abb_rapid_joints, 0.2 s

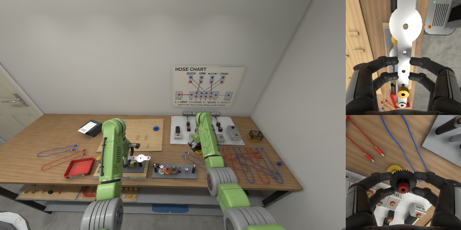R joints -5 32 18 56 129 136 17, 624 -151 83, -1 0 -100, -45 89 0, 38, tips 18 -28 131, 18 27 130, -18 26 130, -18 -27 131. L joints 10 -15 76 57 109 161 99, 484 272 148, 0 0 -100, -100 -1 0, 18, tips 19 18 129, 18 -16 130, -18 -16 130, -18 17 130. Torso joints 780. Base. Camera 120 3 778, 77 3 -63, 3 -100 0
T_ROB_R: MoveAbsJ [-4.9,32.5,17.8,56.3,128.7,136.3,16.8], vmax, fine, tool0;
T_ROB_R: g_MoveTo 38.0;
T_ROB_R: Set_thumb [18.4,-27.5,130.7];
T_ROB_R: Set_index [18.4,26.5,130.3];
T_ROB_R: Set_middle [-18.4,26.1,130.3];
T_ROB_R: Set_ring [-18.4,-26.6,130.7];
T_ROB_L: MoveAbsJ [10.3,-15.3,75.5,57.4,108.5,160.8,98.9], vmax, fine, tool0;
T_ROB_L: g_MoveTo 17.6;
T_ROB_L: Set_thumb [18.5,17.7,129.1];
T_ROB_L: Set_index [18.4,-15.9,130.0];
T_ROB_L: Set_middle [-18.4,-16.2,129.6];
T_ROB_L: Set_ring [-18.4,17.3,129.8];
Set_torso [779.9];
Set_base [0.0,0.0,0.0];

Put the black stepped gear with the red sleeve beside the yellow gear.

T_ROB_R: MoveAbsJ [-2.9,38.3,9.9,53.0,135.8,125.6,31.3], vmax, fine, tool0;
T_ROB_R: g_MoveTo 23.6;
T_ROB_R: Set_thumb [18.3,-19.9,127.7];
T_ROB_R: Set_index [18.4,13.9,125.4];
T_ROB_R: Set_middle [-18.4,13.3,125.3];
T_ROB_R: Set_ring [-18.4,-13.6,124.8];
T_ROB_L: MoveAbsJ [10.3,-15.5,75.8,57.2,108.4,160.9,98.8], vmax, fine, tool0;
T_ROB_L: g_MoveTo 2.8;
T_ROB_L: Set_thumb [18.8,5.3,122.1];
T_ROB_L: Set_index [15.4,4.1,118.0];
T_ROB_L: Set_middle [-21.4,4.8,116.7];
T_ROB_L: Set_ring [-21.4,-3.7,116.8];
Set_base [0.2,0.0,0.0];
